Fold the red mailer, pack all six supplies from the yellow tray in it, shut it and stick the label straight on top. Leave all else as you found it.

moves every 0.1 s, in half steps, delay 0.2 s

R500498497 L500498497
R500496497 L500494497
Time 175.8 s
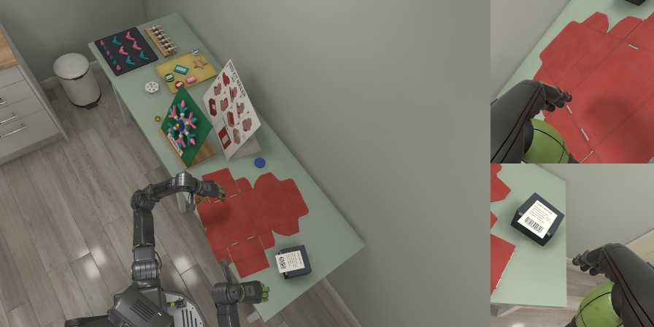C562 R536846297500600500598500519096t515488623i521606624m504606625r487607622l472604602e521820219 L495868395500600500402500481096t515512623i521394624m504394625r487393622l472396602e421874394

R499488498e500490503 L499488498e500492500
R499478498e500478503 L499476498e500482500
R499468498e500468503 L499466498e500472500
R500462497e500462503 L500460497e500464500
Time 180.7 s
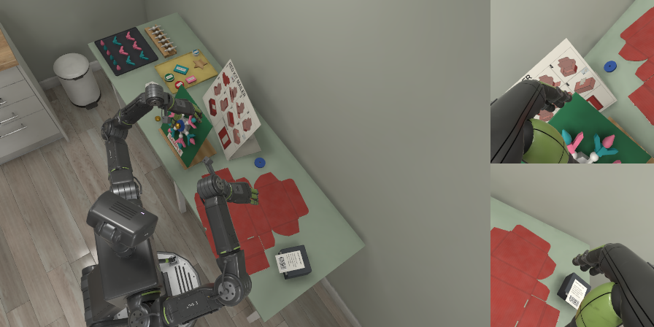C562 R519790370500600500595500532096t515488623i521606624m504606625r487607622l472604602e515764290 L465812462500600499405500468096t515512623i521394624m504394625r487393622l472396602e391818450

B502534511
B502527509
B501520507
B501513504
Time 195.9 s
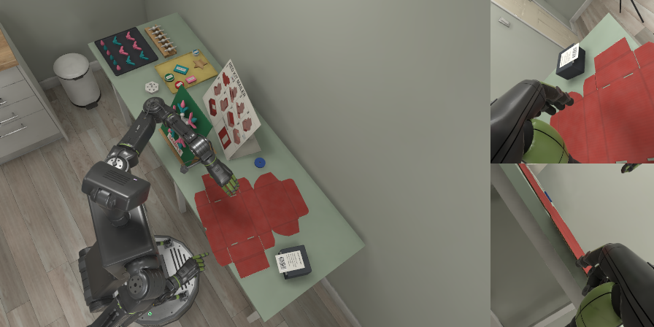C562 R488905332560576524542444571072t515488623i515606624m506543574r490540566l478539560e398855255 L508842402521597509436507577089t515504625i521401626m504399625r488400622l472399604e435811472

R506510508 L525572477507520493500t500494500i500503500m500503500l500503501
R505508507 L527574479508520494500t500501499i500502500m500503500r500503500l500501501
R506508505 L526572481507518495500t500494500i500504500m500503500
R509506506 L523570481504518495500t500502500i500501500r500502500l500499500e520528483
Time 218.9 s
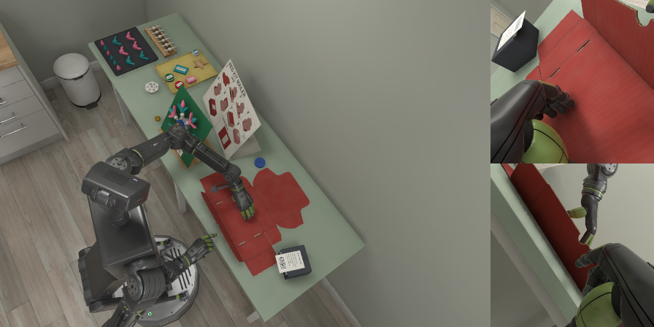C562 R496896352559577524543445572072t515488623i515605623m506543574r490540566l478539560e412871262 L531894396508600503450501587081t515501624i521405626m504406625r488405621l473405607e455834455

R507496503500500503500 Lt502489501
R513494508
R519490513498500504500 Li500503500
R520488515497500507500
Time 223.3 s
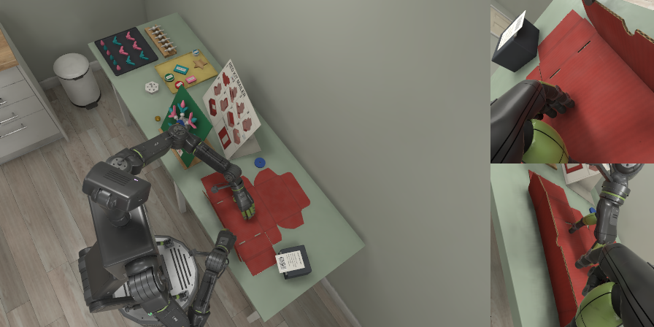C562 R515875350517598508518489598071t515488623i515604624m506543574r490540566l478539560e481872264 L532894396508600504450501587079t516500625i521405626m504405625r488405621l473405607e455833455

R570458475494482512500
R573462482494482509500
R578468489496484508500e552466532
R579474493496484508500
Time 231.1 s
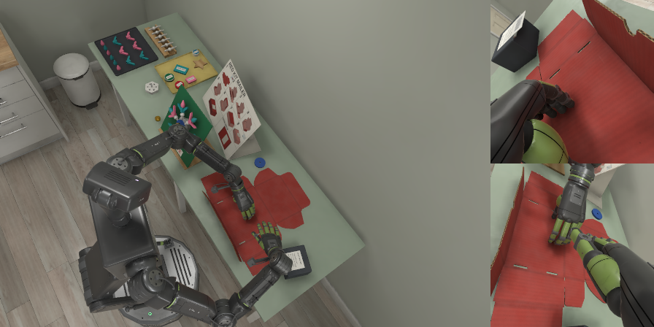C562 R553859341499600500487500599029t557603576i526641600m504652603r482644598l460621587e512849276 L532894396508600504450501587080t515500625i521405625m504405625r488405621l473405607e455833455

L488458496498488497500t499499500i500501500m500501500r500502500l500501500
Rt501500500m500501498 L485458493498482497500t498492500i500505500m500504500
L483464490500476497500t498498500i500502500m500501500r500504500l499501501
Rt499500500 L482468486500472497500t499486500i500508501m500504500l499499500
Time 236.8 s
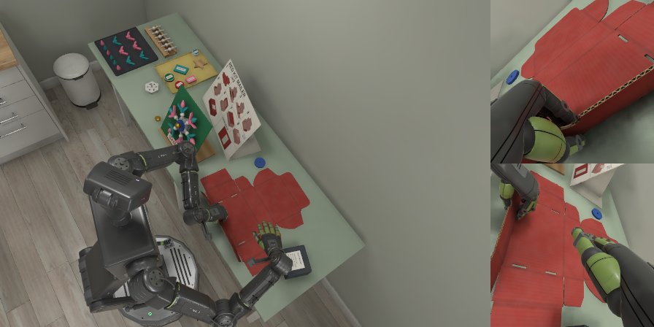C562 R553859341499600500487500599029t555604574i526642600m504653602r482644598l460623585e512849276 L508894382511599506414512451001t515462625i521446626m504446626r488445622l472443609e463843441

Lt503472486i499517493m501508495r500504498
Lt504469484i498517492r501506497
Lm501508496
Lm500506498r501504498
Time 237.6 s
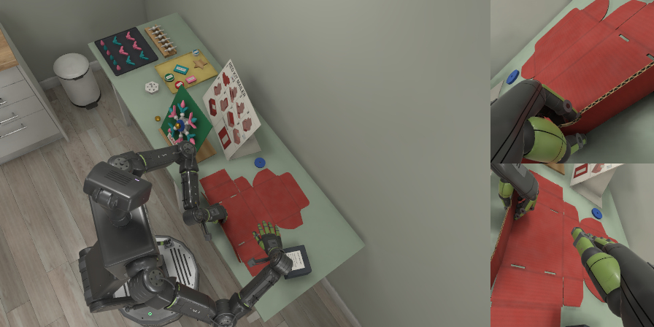C562 R554860341499600500487500599029t555604574i526641600m504653602r482644598l460623585e512849276 L508894381511599506413512451000t517462624i525449625m504449625r488450622l472451609e463843441

R518508487503498500500 L483496504500506500500
R518508487503498500500 L483498504500506500500t502469485i495518492
R519508489503498500500 L482500506500506500500
R517508490502498499500 L482500506498506501500
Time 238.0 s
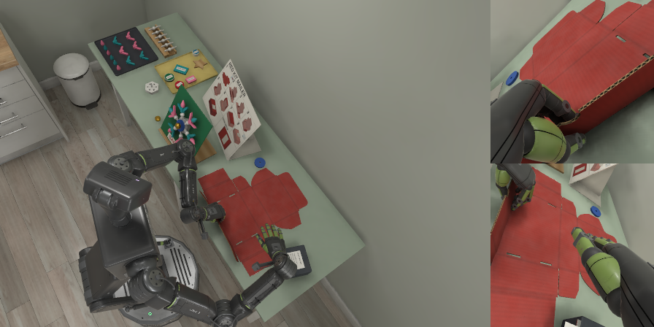C562 R558861339499600502486498599029t555604574i526641600m504653602r482644598l460623585e512848276 L505893382511599506411512455000t517461624i524449626m504449625r488450622l472451609e461843443

R517510490502498499500 L482500503498506501500e494492512
R518510487502498499500 L482498503500506500500
R518510487503498500500 L482498503500506500500
R516510488503498500500 L483496504500506500500
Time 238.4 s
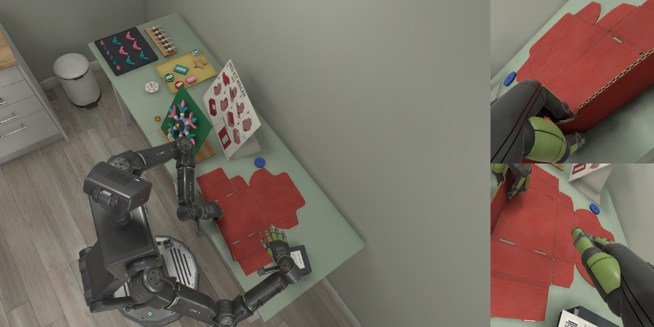C562 R562864336499600504485496599029t555604574i526641600m504653602r482644598l460623585e513848276 L502894383511599505409512459000t516460624i522448626m504448625r488450621l472451609e460842445

R516506488 L482498506500506500500
R516506488502496499500 L482498506500506500500
R517508486 L482498506500506500500
R518508487503498500500 L483498504500506500500
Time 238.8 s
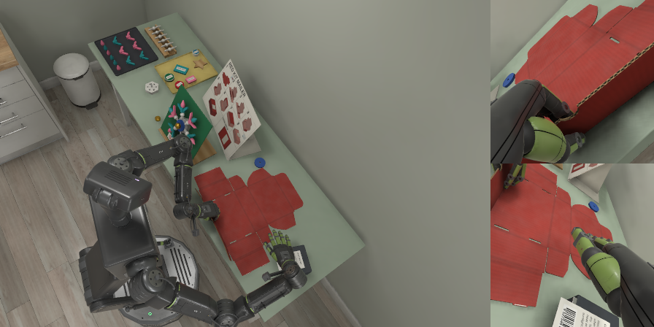C562 R567866333499600505483494598029t555604574i526641600m504653602r482644598l460623585e513846276 L499894384511599504408512464000t516460624i522448626m504448625r488450621l472451609e458841448

R518508487 L483498504500506500500
R519508489502498499500 L483498504500508500500t502470485i497520490
R519510489 L485498506500508500500
R518510487502498499500 L485498506500506500500
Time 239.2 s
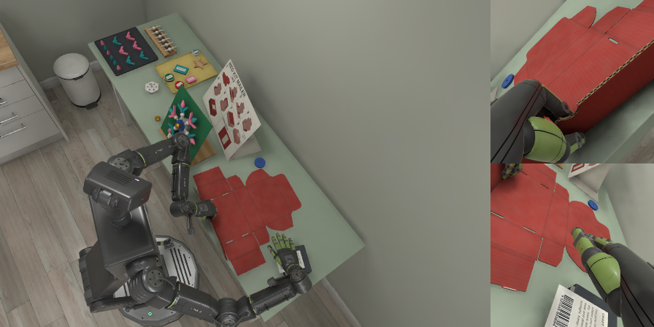C562 R571869330498600507481492598029t555604574i526641600m504653602r482644598l460623585e515845277 L495894384512599504406512468000t516460624i522447626m504449625r488451621l472451609e456841450

R515508490503498500500 L485498503500506500500
R511506492 L487500502
R505502494500498500500 L490500503500502500500
R500498497
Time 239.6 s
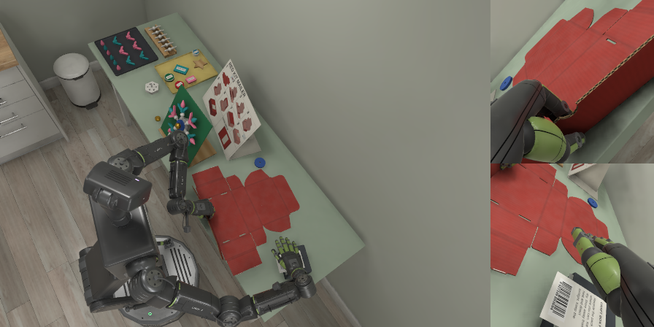C562 R575871328498600509480491598029t555604574i526641600m504653602r482644598l460623585e516842278 L493894385512599503405513473000t516460624i521447626m504449625r488451621l472451609e453840452

hold
hold
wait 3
R494496502 Lt501470485m500505498
hold
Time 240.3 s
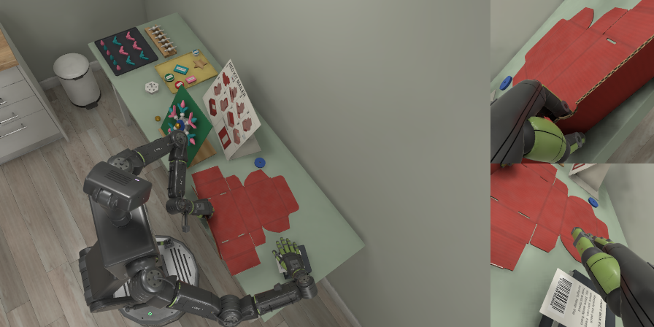C562 R576871327498600509479491597029t555604574i526642600m504653602r482644598l460623585e517842279 L492894386512599503405513473000t516460624i521447626m504449625r488451621l472451609e453840453

R496496501 L498498501
hold
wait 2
R500498503 L498496501497500500500
R502498503 L496492501494500499500
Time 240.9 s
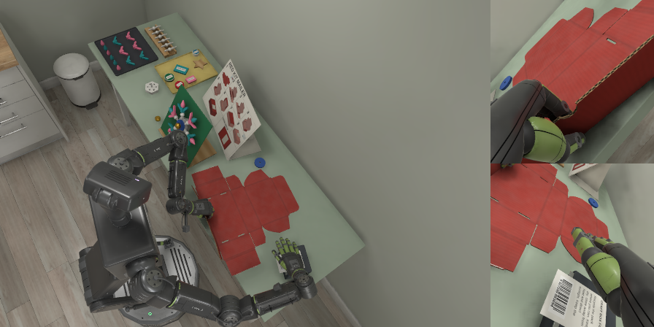C562 R576871327498600509479491597029t555604574i526642599m504653602r482644598l460623585e517842279 L492894386512599503405513473000t516460624i521447626m504449625r488451621l472451609e453840453

R503502505500498500500 L497488502493500497500e495488511
R503504508 L497486502493500497500
R504504509 L497486502492500496500
R506504508499498498500 L495486503490500497500
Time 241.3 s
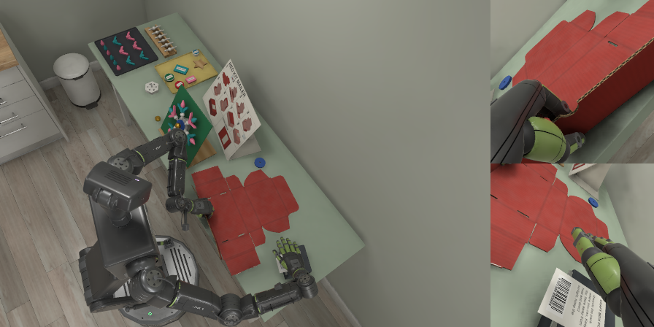C562 R577872328497600509478491597029t555604574i526642599m504653602r482644598l460623585e517841280 L492892386513599500405513473000t516460624i521447626m504449625r488451621l472451609e452839454

R506504508 L495486506490500497500
R506504508500498500500 L496486505491500494500
R506504508 L496486505491500494500
R506506508500498500500 L495488506490500497500
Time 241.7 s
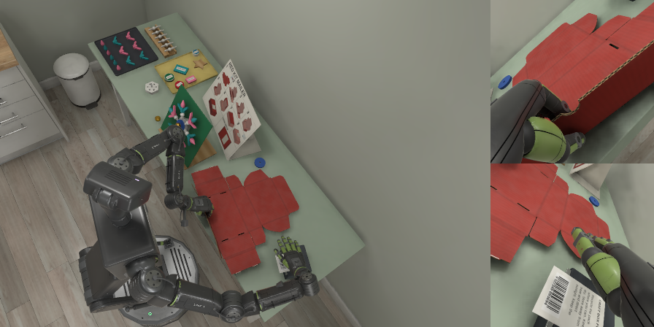C562 R579874330497600508477491597029t555604574i526642599m504653602r482644598l460623585e519840283 L492889386516599494405513472000t516460624i521447626m504449625r488451621l472451609e449838457

R505506507 L495486506490500497500
R506504505500498497500 L496484505489500495500t500470485
R506504505 L498486504489500495500
R505506507500498500500 L496488505492500496500
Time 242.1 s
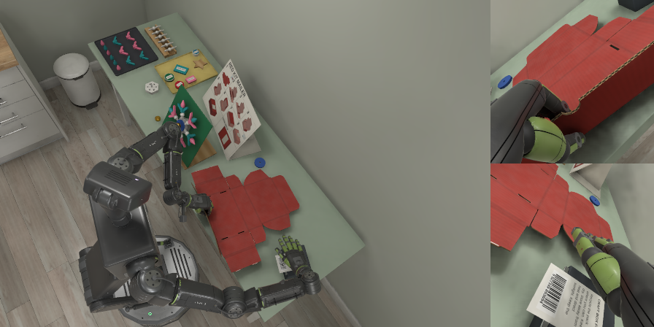C562 R580875331497600509476491597029t555604574i526642599m504653602r482644598l460623585e520838286 L491887387518597487405514471000t516460624i521447626m504449625r488451621l472451609e445836461

R503504508 L495486503492500496500
R505502507500498500500 L495486503490500497500
R503504505 L496490505490500497500
R501502504499498498500 L496492505
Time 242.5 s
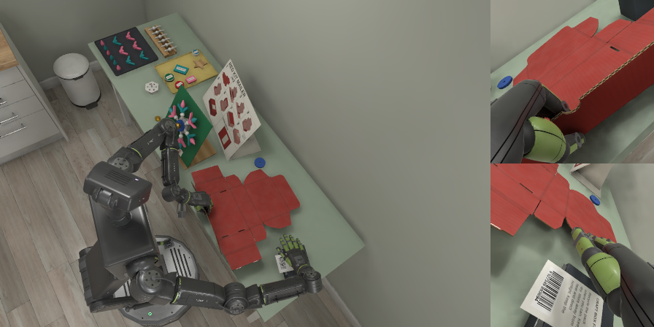C562 R582877333497600509475491596029t555604574i526642599m504653602r482644598l460623585e521835289 L491884388521596481406515470000t516460624i521447626m504449625r488451621l472451609e441835464

R498500501 L497494502496500498500
hold
hold
hold
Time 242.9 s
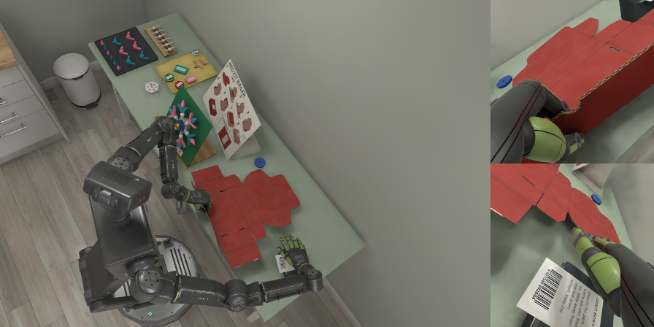C562 R583878333497600508474491596029t555604574i526642599m504653602r482644598l460623585e522834291 L491883388522595478406515470000t516460624i521447626m504449625r488451621l472451609e437834466

hold
R498500504500500497500
R501504509499500496500
R504510517499500491500
R506514523496500488500
R506516523495500486500
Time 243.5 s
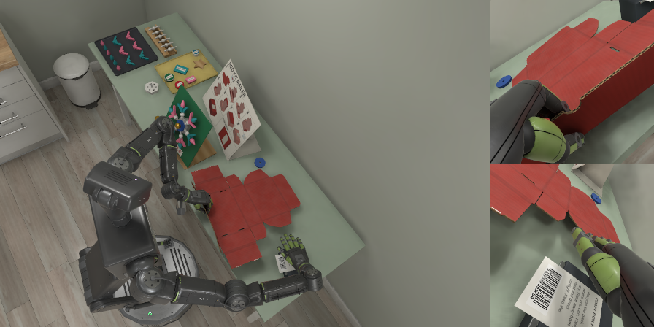C562 R584878334499600508474492596029t555604574i526642599m504653602r482644598l460623585e522834291 L491883388522595478406515470000t516460624i521447626m504449625r488451621l472451609e437834466

R506514523496500488500
R504514519496502488500
R502516520497502490500
R496518522499500491500
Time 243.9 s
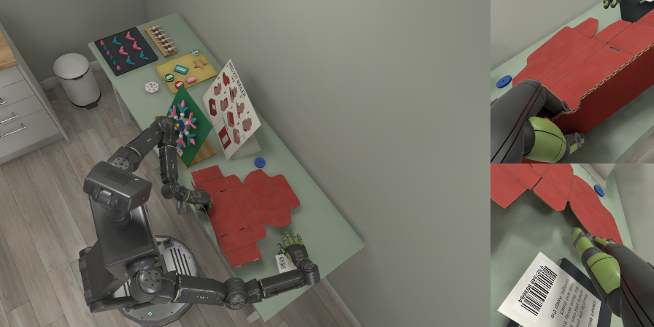C562 R586882339508600505473497596029t555604574i526642599m504653602r482644598l460623585e521836293 L491883388522595478406515470000t516460624i521447626m504449625r488451621l472451609e437834466

R493516525500500493500
R490518524 Li498521489m500504498
R490516524500500497500
R489514525500500497500
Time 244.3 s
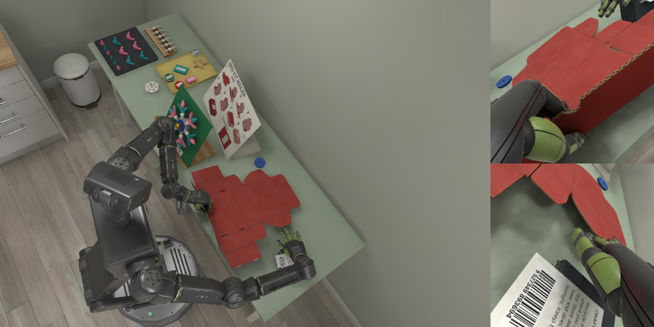C562 R586886344514599504474500596029t555604574i526642599m504653602r482644598l460623585e520840294 L491883388522595478406515470000t516460624i521447626m504449625r488451621l472451609e437834466

R490510527500500497500
R488508528
R485506528
R486508525
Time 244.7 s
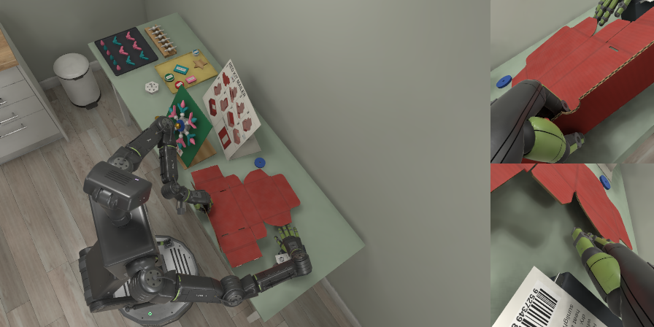C562 R585890349516599504474501597029t555604574i526642599m504653602r482644598l460623585e518843296 L491883388523595478406515470000t515460624i521447626m504449625r488451621l472451609e437834466

R486508525
R487508526502500499500
R489508525504500499500i500501498
R490508524507498500500m501501499
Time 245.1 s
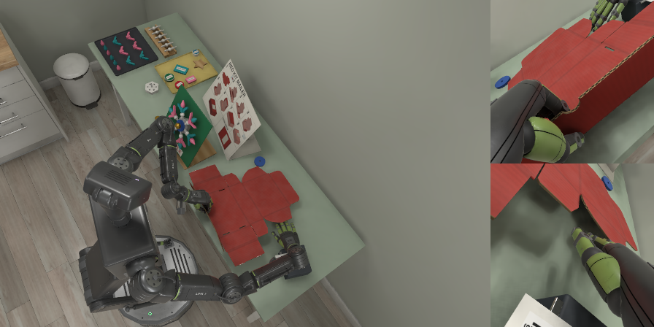C562 R582892355516599504474501597029t555604574i526642599m504653602r482644598l460623585e517845299 L491883388523595478406515470000t516460624i521447626m504449625r488451621l472451609e437834466

R489508525507498500500i501502497
R487506526i501503497m500500499
R487504526506500498500m500499500r500501499
R487506526507498500500i500503497
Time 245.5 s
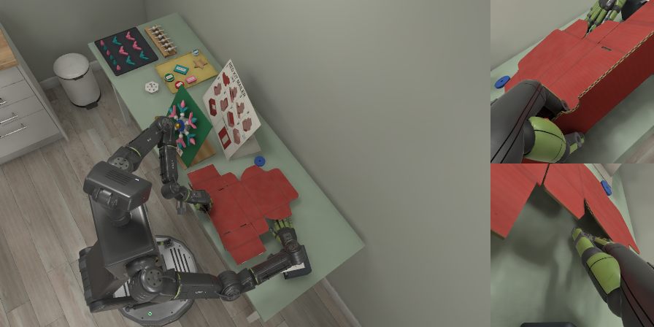C562 R580895361516598508473497596029t555604574i526641600m505654601r482644598l460623585e516847301 L491883388523595478406515469000t516460624i521446626m504449625r488452620l472451609e437834466

R487506526507498500500i500502498m500500501 Lt499471485i498524489m501503499r499500500
R488504528507498500500i500501498m500499502
R487504526506498501500m499500500 Lt499472486i498524489r500501500
R487504526506500501500i500499501m500500499
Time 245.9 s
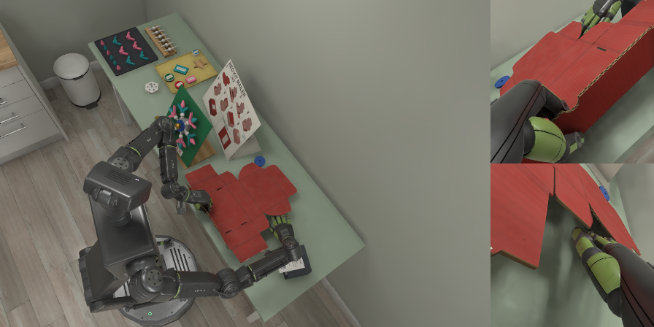C562 R578896367516598512472493596030t555604574i527644596m505653602r482645597l460623585e515848304 L491883388523595478406515469000t516459624i521446626m504449624r488453620l472451609e437834466

R489502525507500500500 L499498498502502499500m500502500
R488502521
R491500511504498499500r501500500
R495498503
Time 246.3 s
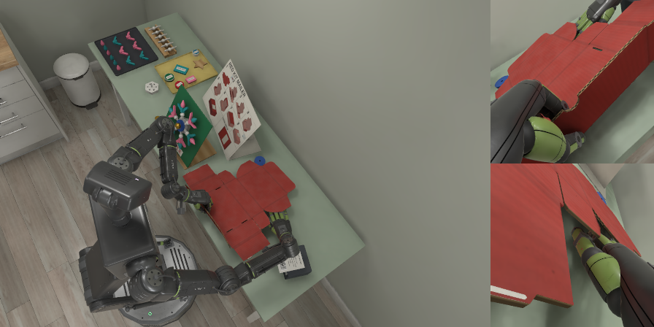C562 R576898373516597517472488595030t555604574i527644596m504653602r482645597l460623585e514850307 L491883389523595478406516469000t516460624i521446627m504449625r488453620l472451609e437834466

hold
R497498500
hold
hold
R499496496r499500500 L499498498498502501500
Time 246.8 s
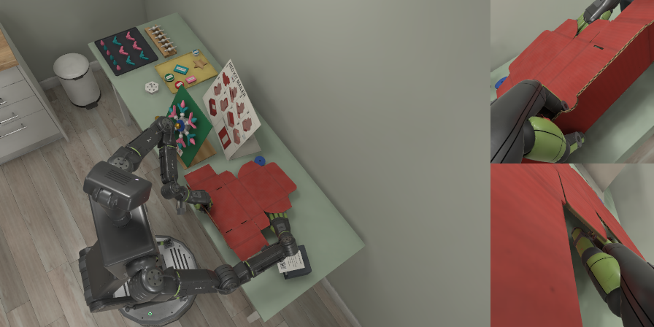C562 R575898375516597519471486595029t555604574i527643597m505653602r483645597l460623585e513850308 L491883389523595478406516470000t516460624i521446627m504449625r488453620l472451609e437834466

R501494492497500500500
R502492486 L499498498498502504500
R503492483497502500500 L499498498498502504500
R502494482497502500500 L500498500497504502500
R502496482496500501500 L500498500495504503500
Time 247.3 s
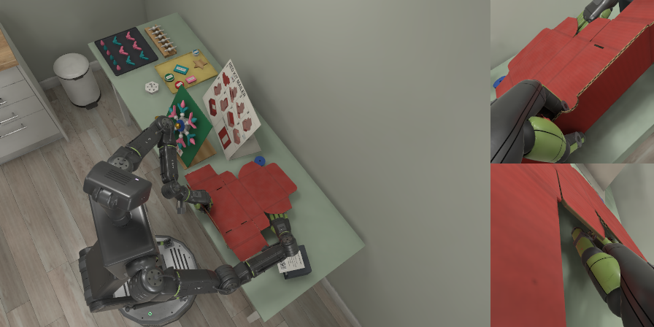C562 R576897374516597518471488595029t555604574i527643597m505653602r482645597l460623585e514850307 L491883388521595477406514470000t516460624i521446626m504449625r488453620l472451609e437834466

R502494482496500501500 L500498500495502503500
R503492483 L500498500495502503500t498472486i498524488r500502499
R502494482497500500500 L500498500498502504500e501486504
R501494480497500500500 L499496498498502504500e501486504
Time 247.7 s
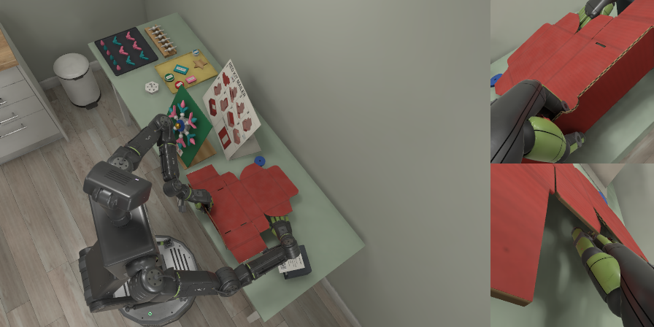C562 R577897370516598515472490595029t555604574i527643597m505653602r482645597l460623585e514849305 L491883389519595474405511471000t516460624i521446626m504449625r488453620l472451609e436832467

R501494480497502500500 L499496498495504503500e497490502
R501494480497502500500 L500498500e496492505
R503494480497500500500 L500498500497502502500
R506492484497500500500 L499498498496502505500
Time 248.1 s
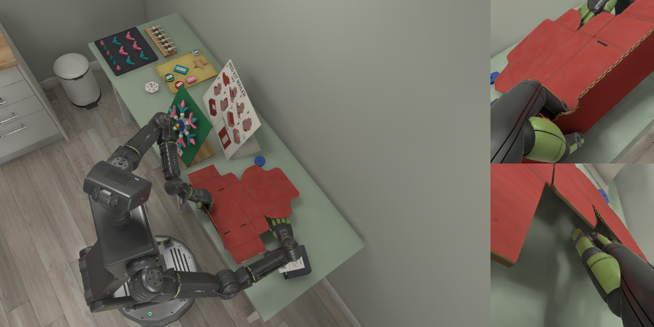C562 R577896366516598513472492596029t555604574i527643597m505653602r482645597l460623585e514850302 L491883388515594471404507473000t515460624i520447626m504449626r487453620l472451609e435830468

R502494486497500500500
R501498487497500500500r501500500 L500498500497502502500
hold
hold
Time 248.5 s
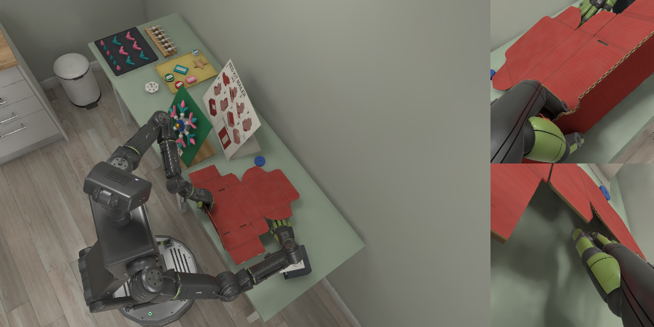C562 R579895363517598510473495596029t555604574i527643597m505653602r482645597l460623585e515849301 L491883389513594469404504474000t515460624i520447626m504449626r487453620l472451609e435829469

hold
hold
hold
Rr499500500 L498498497t498472486i499523489r501503499
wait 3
R497498502
R496502505501500502500
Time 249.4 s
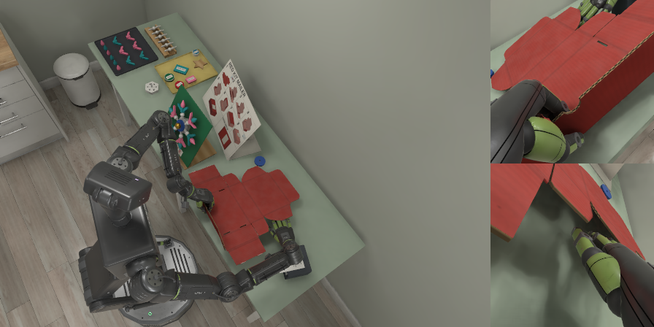C562 R579895362517598510473495596029t555604574i527643597m505653602r482645598l460623585e515849300 L492883388512594468403504474000t515460624i520447626m504449626r488453621l472451609e435829469

R498508511
R500512514501500502500
R499510516501500502500
R497506517501500502500
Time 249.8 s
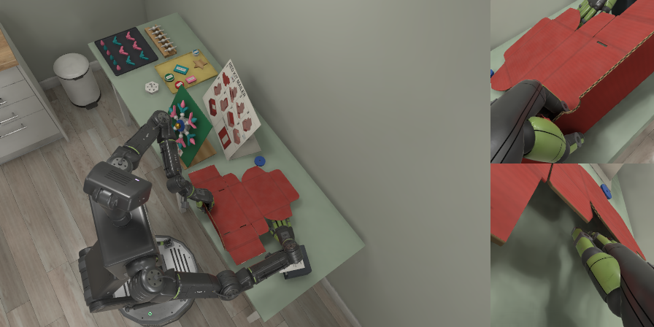C562 R579897364516598510473494596029t555604574i527643597m505653602r482645598l460623585e515849302 L491883388512594468403504474000t515460624i520447626m504449626r488453621l472451609e435829469

R496502518502500503500
R493498517
R493498515503500500500m500501500
R492500513503498500500
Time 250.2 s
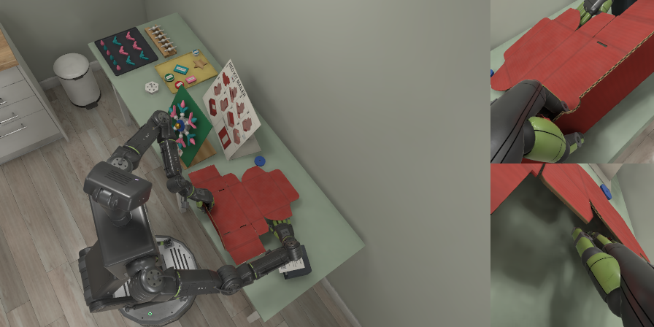C562 R578899368513598511473493596029t555604574i527643597m505653602r482645598l460623585e516847306 L492883388512594468403504474000t515460624i520446626m504449626r488453621l472451609e435829469

R492500513502498503500 Lm500502499r501504498
R493500515502500503500m500499501
R492502516r501500500
R491502519503500500500
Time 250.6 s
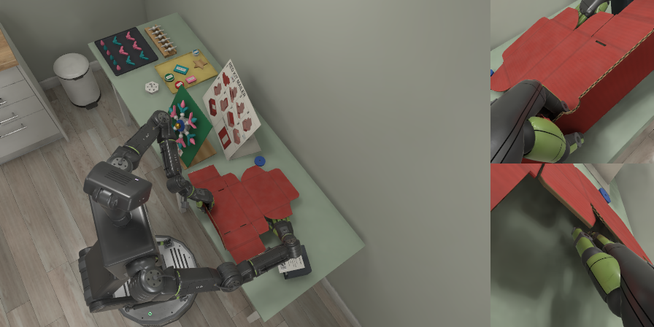C562 R577899371512598513472491596030t555604574i527643597m505654602r482645598l460623585e516846309 L491883388512594468403504474000t515460624i520446626m504449625r488454620l472451609e435829469

R493500517504500502500 L498498497
R493500515
R493500515501498502500
R494500512r500501499 Lt497473487
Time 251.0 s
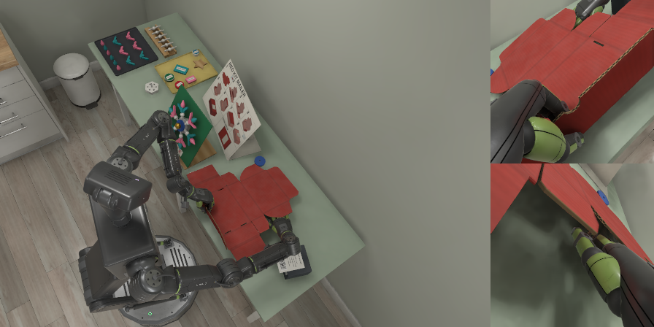C562 R576900375510598515473488595030t555604574i527643597m505653602r483645598l460623585e516845312 L491883388512594468403504474000t515460624i520446626m504449625r488454620l472451609e435829469

hold
Rr499500500
hold
hold
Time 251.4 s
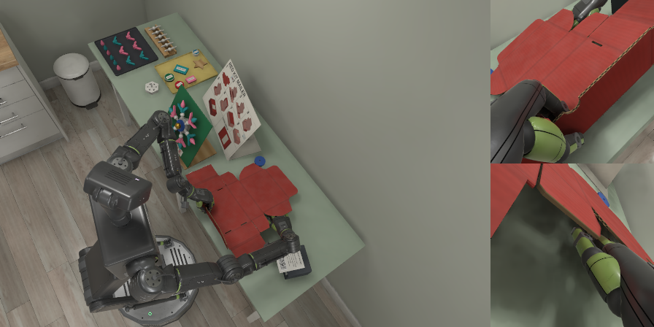C562 R576901378509598516472488595030t555604574i527643597m505653602r483645597l460623585e516843315 L491883388512594468403504474000t515460624i520446626m504449625r488454620l472451609e435829469

hold
hold
R497496495
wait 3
L499500498503500498500
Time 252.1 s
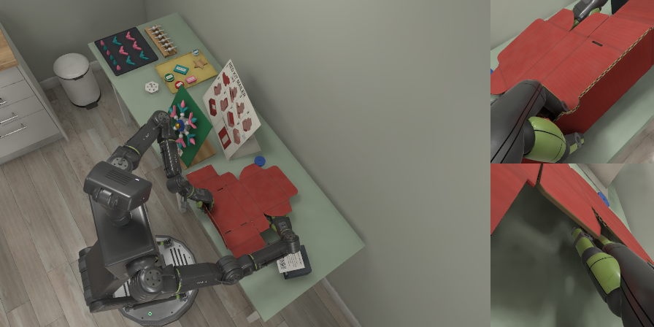C562 R576901377509598515472488595030t555604574i527643597m505653602r482645597l460623585e516843315 L491883388512594468403504474000t515460624i520446626m504449625r488454620l472451609e435829469

R495496496 L498502497506500498500
R497496495 L497504495509498499500
R497496492 L497506492510498497500
R497494492 L496508491512498496500
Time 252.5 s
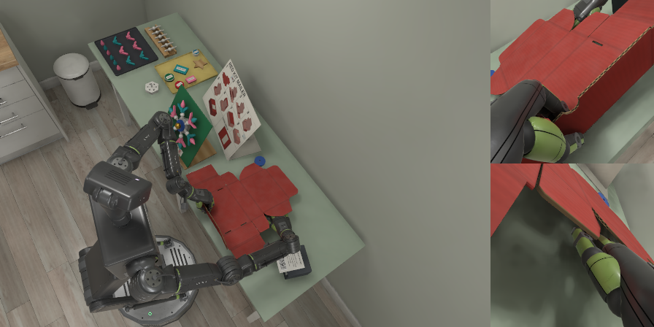C562 R575901377509598516472488595030t555604574i527643597m505653602r482645597l460623585e516844314 L491883388513595471404505474000t515460624i520446626m504449625r488454620l472451609e436829468

R496494491 L497508492512498496500
R497494492 L497506492512498496500
R497494492 L498508494512498496500
R498492494m500501499 L500508493513498498500
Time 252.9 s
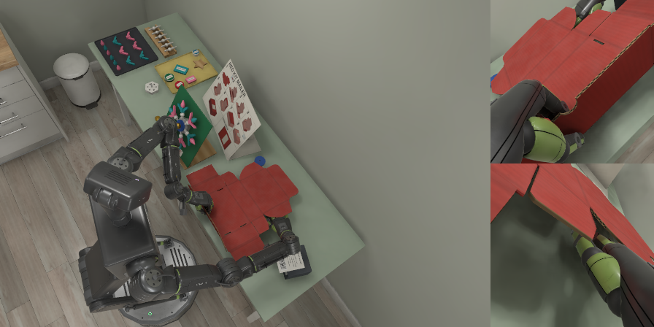C562 R575900376509598515472488595030t555604574i527643597m505653602r482645597l460623585e515845313 L491885387516596479404510472000t515460624i520447626m504449625r488454620l472451609e440833465

R497494495 L500508493514498500500
R497494495 L500510493514498502500
R497494492 L500514493512500504500
R497494492 L500516493511500505500
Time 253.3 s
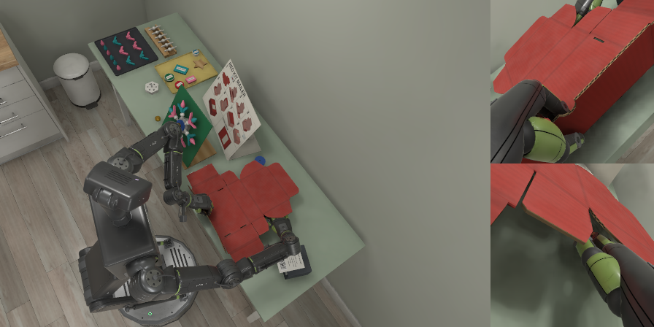C562 R575899375509598516472488595030t555604574i527643597m505654601r482645597l460623585e515846312 L491887386518598489405514472000t515460624i520447626m504449626r488454620l472451609e446836461

R498496494 L498516494512498506500
R497496495 L498516494512498506500e525504477
R497494495m499499500 L498514494511498505500
R495494493 L499512496508496504500
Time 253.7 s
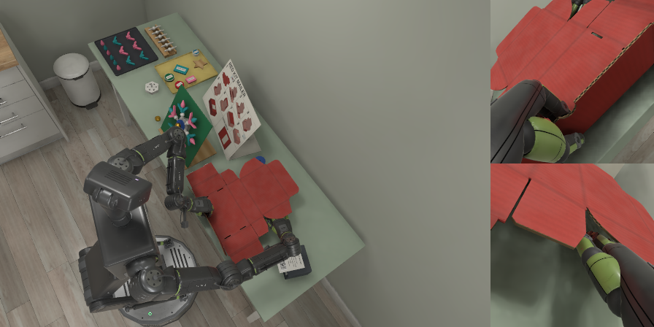C562 R576899374509598515472488595030t555604574i527643597m505654601r482645597l460623585e515846311 L492891386514599497405513472000t515460624i520447626m504449626r488454620l472451609e450839456

R497494495 L499512498505496504500
R497494495m500499501 L499510498
R497494495 L497510502503500500500
R498494497m500499502 L498512501
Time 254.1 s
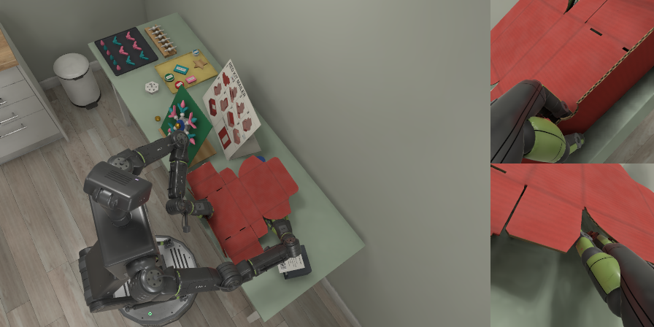C562 R575899373509598515472488595030t555604574i527643597m504653602r482645597l460623585e515847310 L492894385512599503405512470000t515460624i520447626m504449625r488454620l472451609e454840452

R499494498m501499502 L498512501
R499496498m501500501
Rm501501499
Rm500502498 Lt498472487m500501500
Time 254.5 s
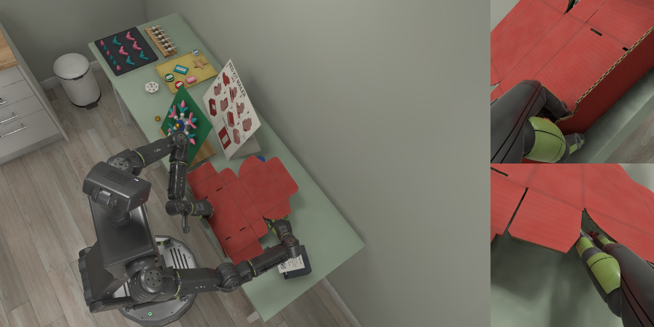C562 R575898372509598515472488595029t555604574i527643597m504652604r482645597l460623585e515847309 L492894385513599504406513470000t515461624i520447626m504449625r488454620l472451609e454841452

Rm500502498
Rm500501498
Rm500502498
hold
R501498502m500500499
Rm499500500
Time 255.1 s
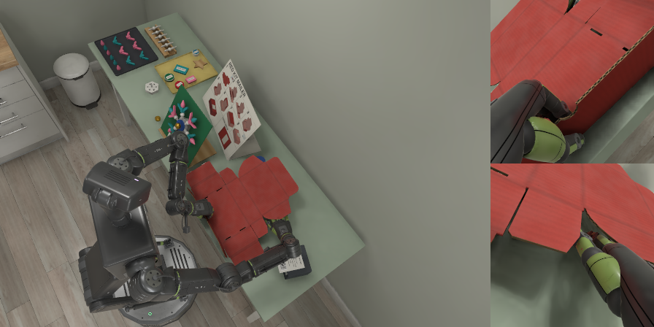C562 R575898372509598515472488595030t555604574i527643597m505654601r482645597l460623585e515847309 L492894385513599504406513470000t515461624i520447626m504449626r488454620l472451609e454841452

R498496501m499500500
Rm500501498
Rm500500499
Rm500500499 Lt500466482i498525487m500502499r501504498
